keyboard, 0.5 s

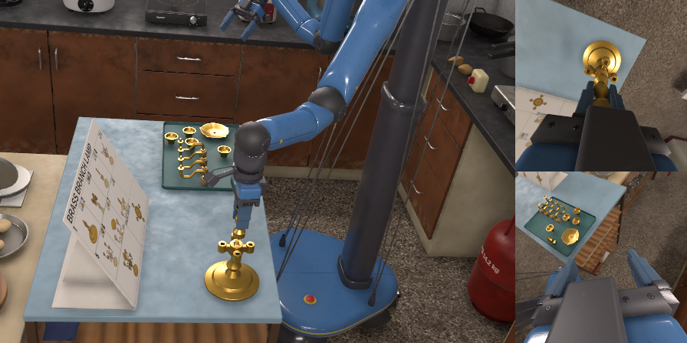R 15 862 2130, -50 67 -55, -74 0 67, 94. L 68 922 1143, -1 100 0, 23 1 -97, 28. Base. Camera 1126, 7 56 82, 99 -12 0

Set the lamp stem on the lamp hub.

L> f2 s2 x8
